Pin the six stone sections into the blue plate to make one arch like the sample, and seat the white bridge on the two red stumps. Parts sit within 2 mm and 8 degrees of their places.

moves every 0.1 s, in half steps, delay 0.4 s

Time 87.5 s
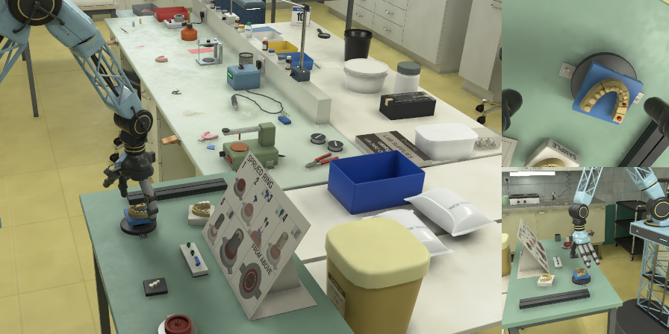C528 R420754660498600505434495575124t500423676i530624657m500571678r470622659e377589611

R525500416t500508500m500489500
R526500414t500509500m500489495
R526500414497502500500t500510500m500488489
R525502416t500510500m500489485
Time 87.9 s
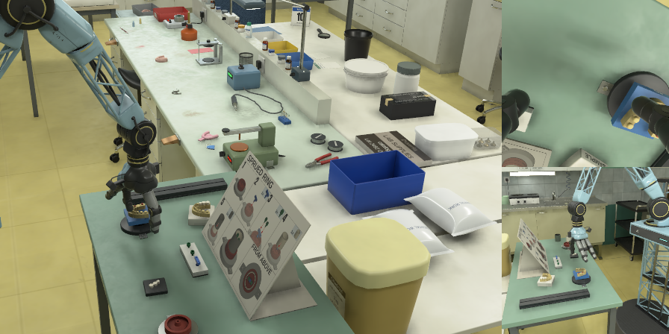C528 R425754643499600504434496575103t500431676i530624657m500557678r470622659e377588601

R523504417496500498500t500510500m500490487
R525510416t500509498m500491492
R525516419t500510493m500490497
R523530423t500511488m500490499
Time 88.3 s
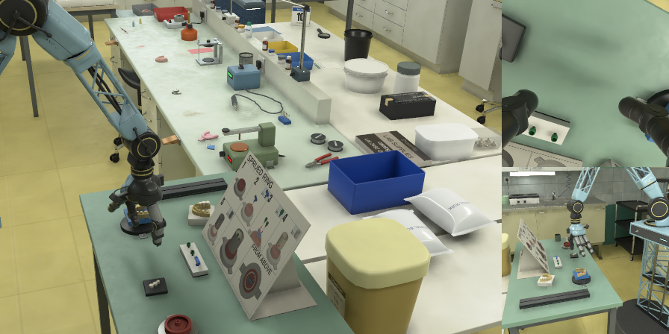C528 R430754626499600503434497575079t500440676i530624657m500542673r470622659e376589592

R523542428499500499500t500511485m500495500
R516556444t500510488m500495500
R511564462t500509493
R508560479496502498500t500507497i500500499
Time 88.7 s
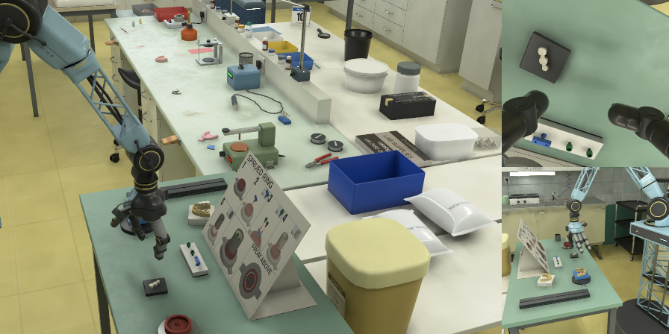C528 R435756610499600502434498575055t500452674i530624657m500530660r470622659e377591583

R503548492t500506500
R500528500t500506501i500501499
R497514500t500506501
Rt500505500
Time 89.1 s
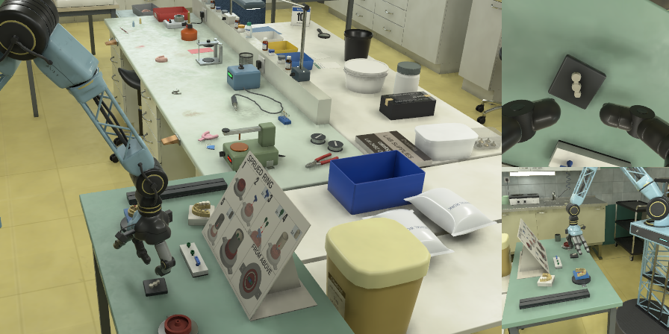C528 R439766598499600502434498575034t500466658i530624657m500523660r470622659e384598577

Rt500501499i500498502m500497499r500501499
Ri500500501m500499500r500502498
hold
Rt500502500m500501500r500504496
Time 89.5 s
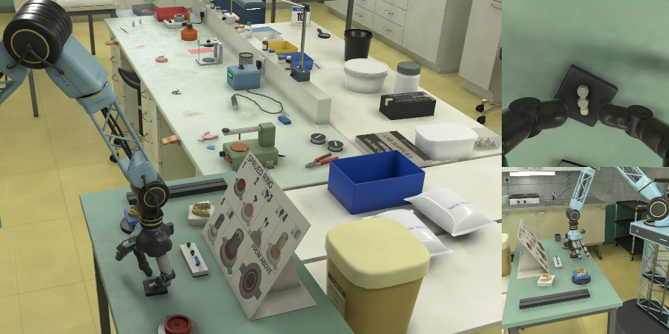C528 R439773597500600500434500575026t500473658i530625656m500522660r470622659e389602579

R503502500500498500500
R504504499
R507506499
R504508499
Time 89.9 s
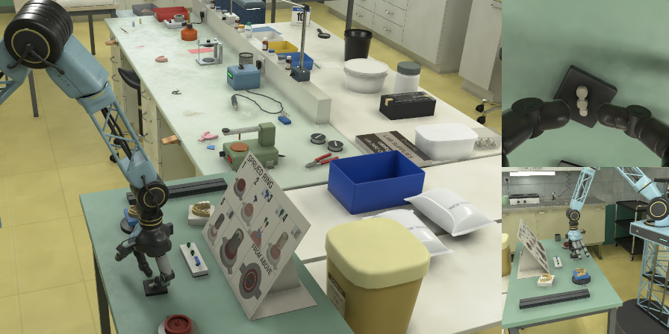C528 R439774597500600500434500575023t500474657i530625657m500521660r470621660e389602579

R501508501
R500508500
R500508500
R500508500
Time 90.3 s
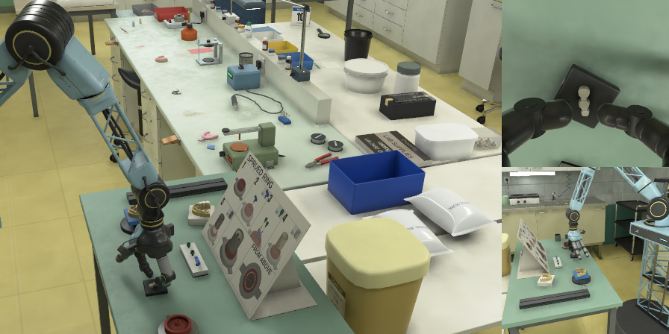C528 R440774597500600500434500575022t500476658i530624658m500521660r470622660e390603579

R500508500
R500506500
R500504500
R500504500
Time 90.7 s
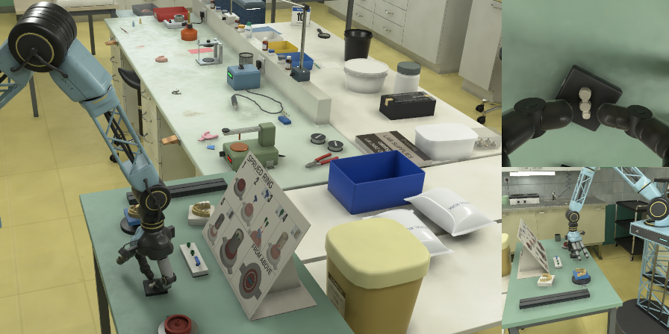C528 R440776597500600500434500575022t500476658i530624658m500521660r470622660e391604579

R499504501
R499504501
R500504500
R500504500
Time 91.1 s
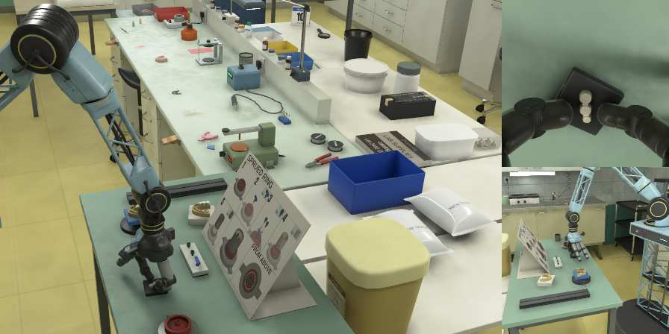C528 R440777597500600500434500575022t500476658i530624658m500521660r470622660e392605579

R500504500
R500500500
hold
Rt500500501
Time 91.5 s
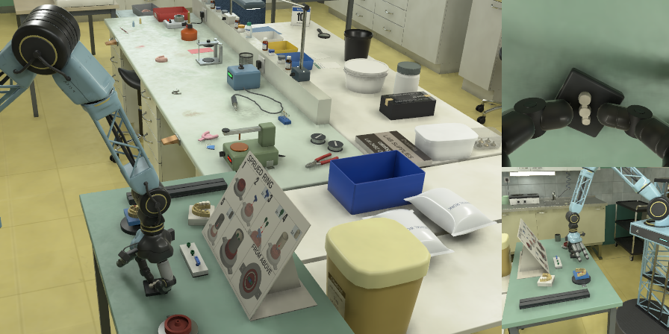C528 R440778597500600500434500575022t500476658i530624658m500521660r470622660e392605579

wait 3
R499496501t500501500m500499500r500503497
R500492503t500505500m500495500
hold
Rm500495500
Rt500504500m500495500
Rm500495500
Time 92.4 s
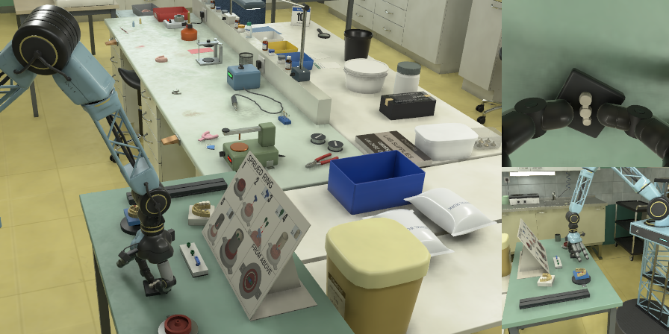C528 R440778597500600500434500575021t500477658i530624658m500521660r470622660e392605579

Rt500503500m500495500
Rt500504500m500495500
Rt500501500m500499500
Rt500501499i500499500m500498499r500503497
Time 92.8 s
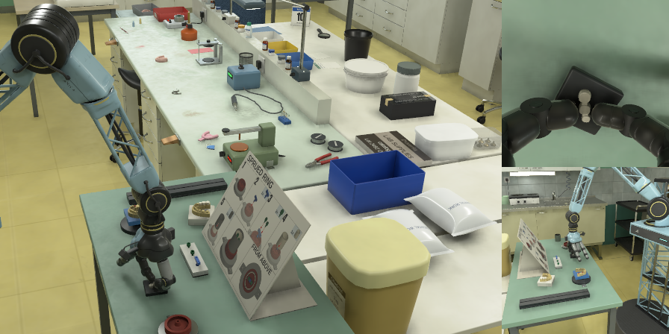C528 R440777597500600500434500575011t500481658i530624658m500515660r470621660e392605579

Rt500501498i500496503m500496498r500499501
R499498501t500503498i500494505m500495498r500497503
R499494501i500496503r500496503
R500488500i500499501r500496503
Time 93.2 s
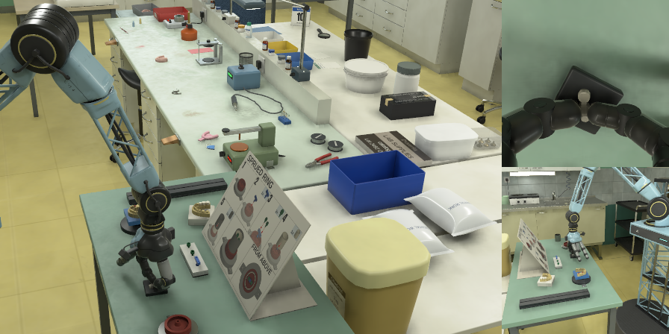C528 R440777597500600500434500575005t500484659i530624658m500512660r470621660e392605579

R500482500i500500499r500497503
R500478500i500501499r500495503
R499480499r500497502
R499486499i500495503r500499500
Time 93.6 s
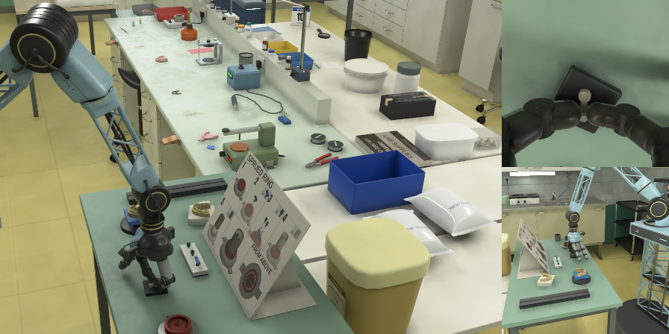C528 R440777597500600500434500575004t500484658i530613666m500511660r470616664e392604579

hold
hold
Ri500495503
hold
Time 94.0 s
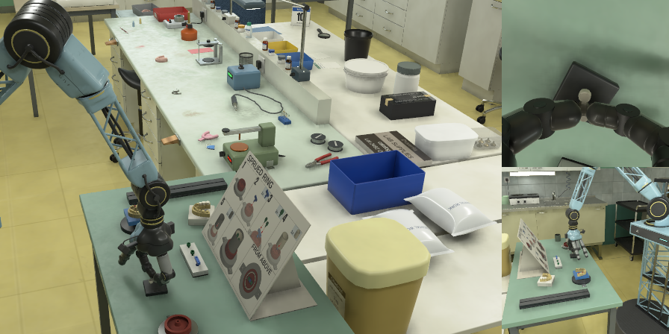C528 R440773597500600500434500575004t500484658i530614666m500511660r470609670e389602579

R500498500500502500500
R500484503500510500500
R500468506500524500500
R497456517500540500500
R492452527500552500500
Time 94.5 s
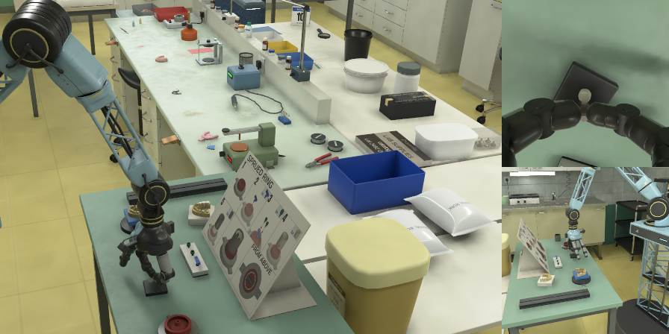C528 R440772597500600500434500575004t500484658i530606670m500511660r470608670e388602579

R489458538500558500500
R486464546500562500500
R486474552500564500500
R484480556500564503500
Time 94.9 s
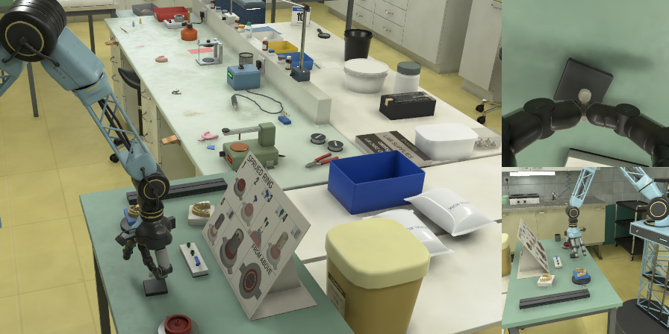C528 R440767598500600500446500584004t500484658i530605671m500511660r470608670e385598581

R483486558500562503500
R483490558500562500500
R484494559500562500500
R484496559500562500500
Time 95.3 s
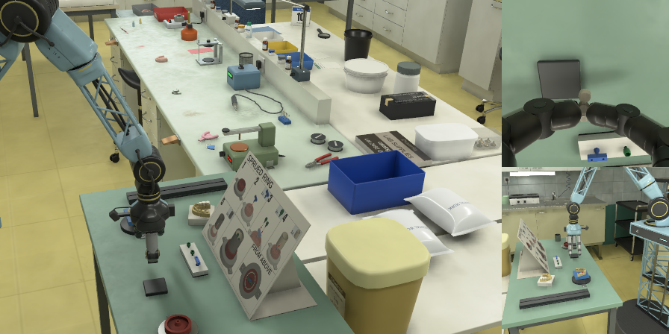C528 R437760607501600500486500599004t500484658i530605671m500511660r470608670e380591592

R483500558500562500500
R483500558500564500500
R482500559500564500500
R484498559500564500500
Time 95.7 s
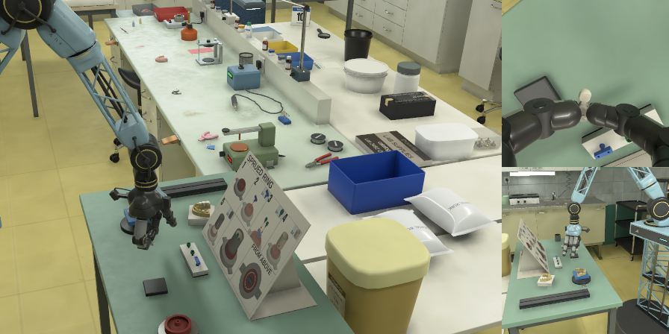C528 R434757619500600500530500596004t500484658i530605671m500511660r470608670e377589604

R484500559500562500500
R484498559500562500500
R483500558500562500500
R484500559500564500500
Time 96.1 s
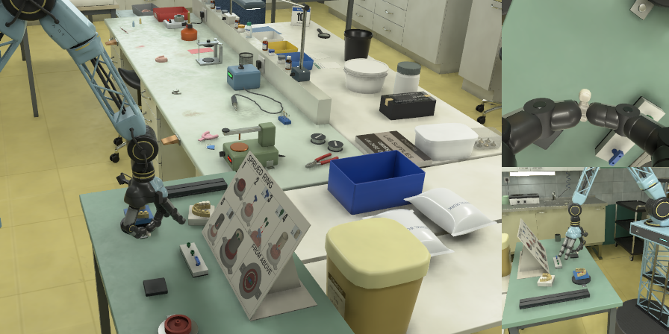C528 R430758630500600500568500573004t500484658i530605671m500511660r470608670e375588617

R483500560500564500500
R483500560501562499500
R482500559500562497500
R483500558499562499500
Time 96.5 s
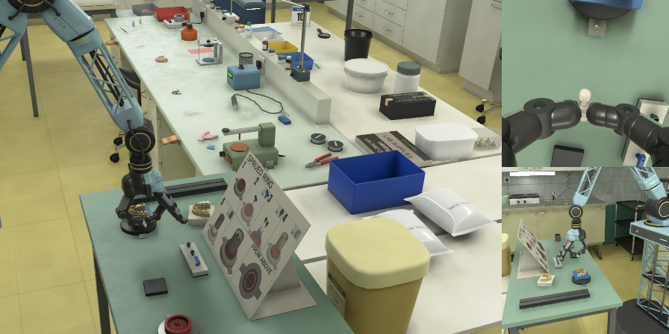C528 R428757641500600500591500542004t500484658i530605671m500511660r470608670e371588629

R483500560500564500500
R483502560500564500500
R483502558500564500500
R484502559500562500500
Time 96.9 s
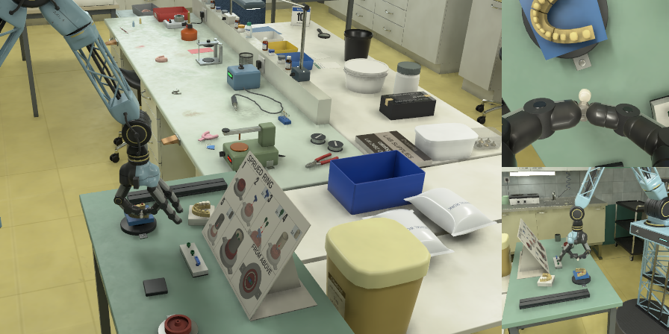C528 R424757654501600500600499493004t500484658i530605671m500511660r470608670e366589642

R484504559500560500500
R484506556499556499500
R486512544500546497500
R491518531501534499500t500502499m500495497
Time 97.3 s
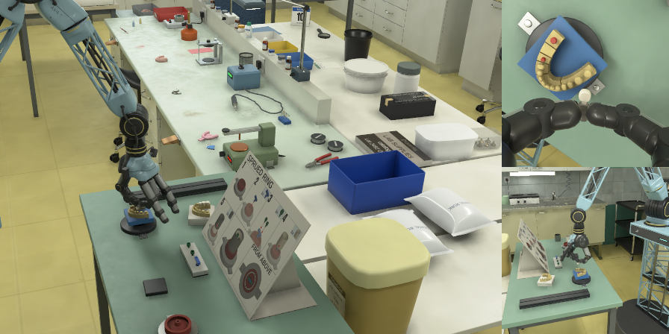C528 R420758666501600500587499450004t500484658i530605671m500511660r470608670e360591654

R495520513500518500500
R500514506500506500500
R499508501
hold
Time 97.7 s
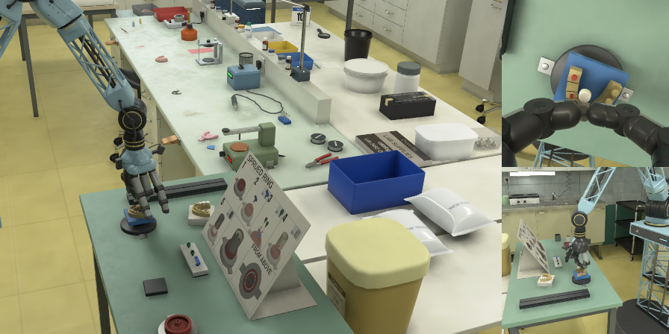C528 R417759677501600499561498421004t500484658i530605671m500511660r470608670e354594666

R501502499
hold
hold
hold
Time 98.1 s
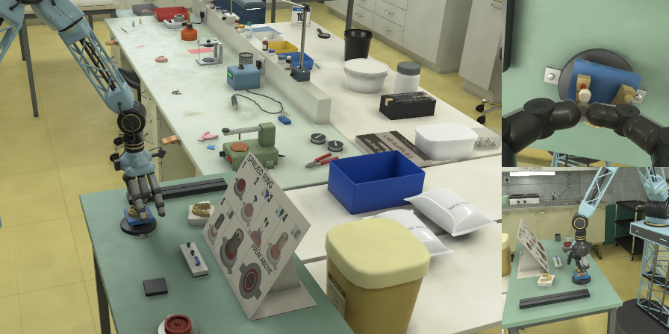C528 R417762679501600499554498416004t500484658i530605671m500511660r470608670e354596669

R500502500503500500500
R500502503507500502500
R503504503510498502500
R501504501
R500506500
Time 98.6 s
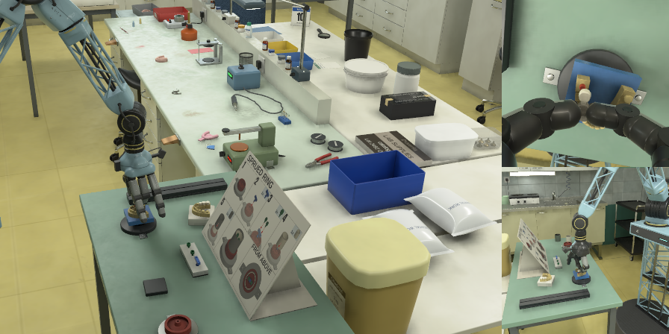C528 R417762679501600499554499416004t500484658i530605671m500511660r470608670e355596669

R499506501
R500506500
R501506499
R500504500
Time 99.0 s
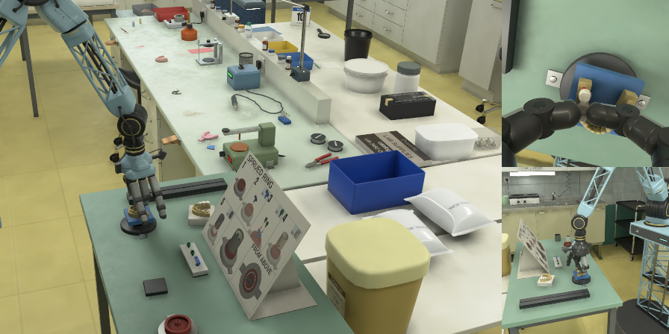C528 R417763679500600504555503417004t500484658i530605671m500511660r470608670e358595665

R500504500
R500506500
R500506500
R500506500
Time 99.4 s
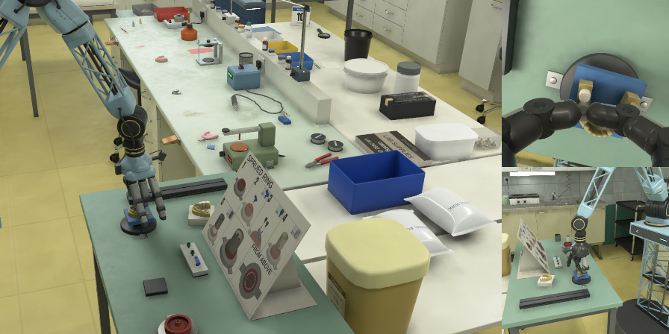C528 R417765679501600504555503417004t500484658i530605671m500511660r470608670e359596665

hold
R500500500
hold
hold
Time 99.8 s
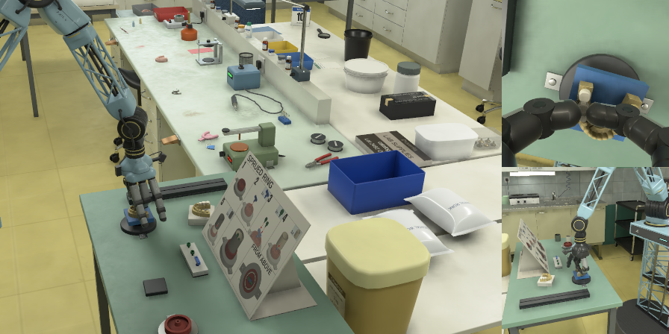C528 R417766679501600504555503417004t500484658i530605671m500511660r470608670e360597665

hold
hold
hold
Rt500502499m500496498r500505496
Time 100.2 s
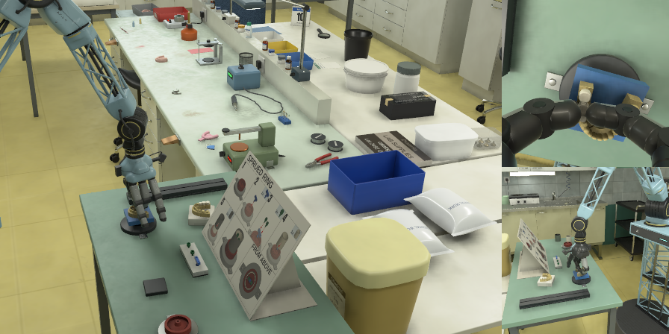C528 R417766679501600504555503417004t500484658i530605671m500511660r470608670e360597665

Rt500501500m500498499r500503498
Rt500499500m500501500r500501500
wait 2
Rt500497500i500505497m500504500r500505496
Rt500495500i500512492m500507500r500511492
Rt500496499i500515490r500513490
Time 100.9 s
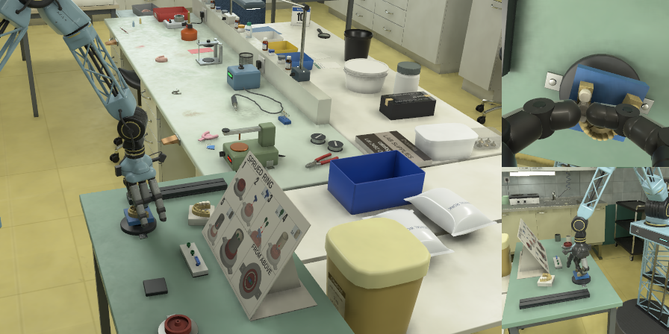C528 R417766679501600504555503417004t500483658i530605671m500511660r470608671e360597665

Ri500513490r500511491
Rt500499500i500508493r500507494
Rt500501500
Ri500503498
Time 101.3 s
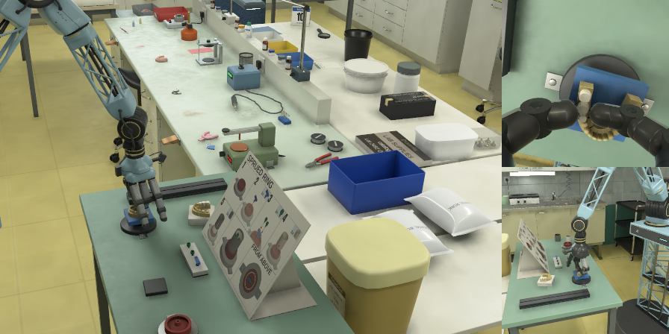C528 R417766679501600504555503417012t500480658i530613666m500516660r470615665e360597665

Rt500501500r500501499
R499492499
R499480499
R500466500
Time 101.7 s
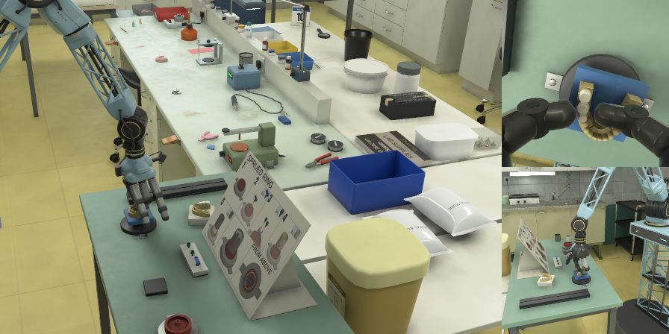C528 R417766679501600504555503417016t500479658i530624658m500518660r470624658e360597665

R500456500
R500450500
R500448500
R500448500
R500448500
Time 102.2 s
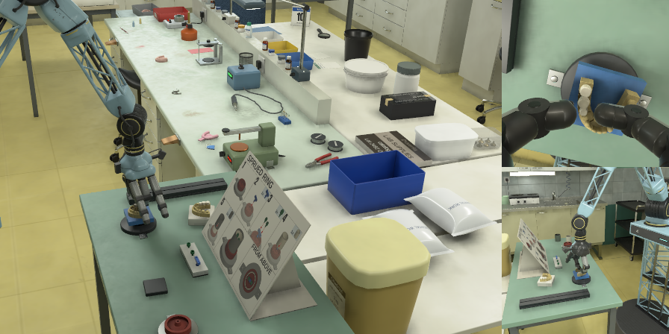C528 R417762679501600504555503417015t500480658i530624657m500518660r470624657e357595664

R500454500
R500464500
R501480501
hold
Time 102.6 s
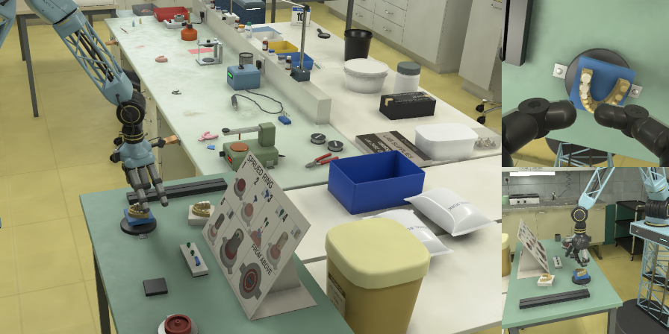C528 R417752679501600504555503417015t500480658i530624657m500518660r470624657e351589661

hold
R500500500
hold
hold
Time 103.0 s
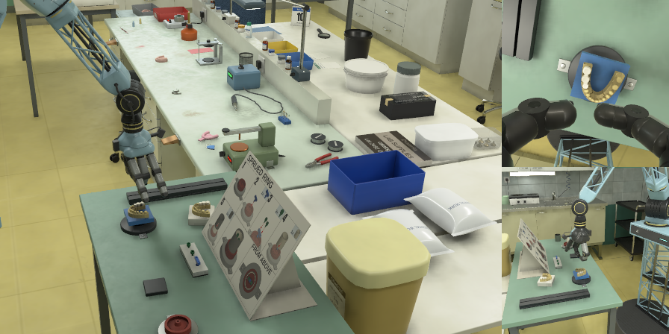C528 R417745679501600504555503417015t500480658i530624657m500518660r470625657e346586658

hold
hold
hold
hold
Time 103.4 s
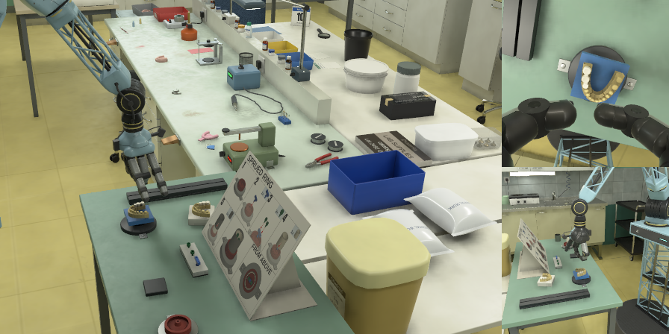C528 R417744679501600504555503417015t500480658i530624657m500518660r470624657e346586658

hold
hold
hold
hold
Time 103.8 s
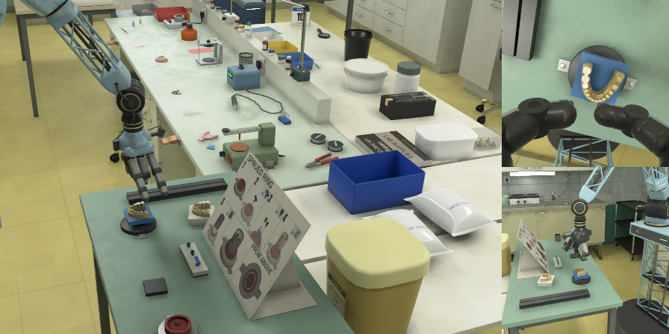C528 R417744679501600504555503417015t500480658i530624657m500518660r470625657e346586658

hold
hold
hold
hold
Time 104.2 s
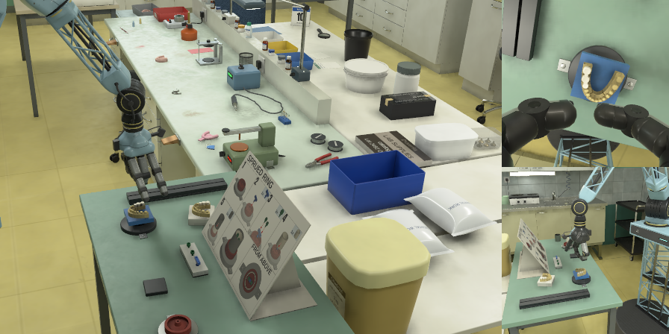C528 R417744679501600504555503417015t500480658i530624657m500518660r470625657e346586658

done
